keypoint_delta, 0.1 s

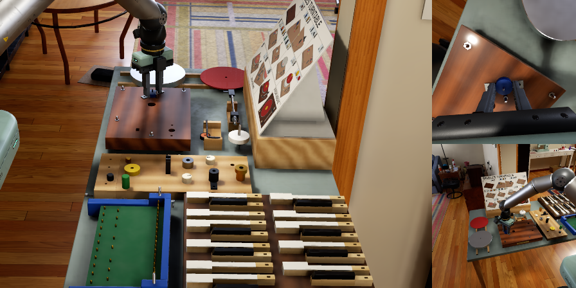R -143 847 1708, 0 100 0, 78 0 63, 30. Base. Camera 1673, 2 51 86, 100 -5 0

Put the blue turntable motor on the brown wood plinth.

R500502500488500491512500509 B500500500
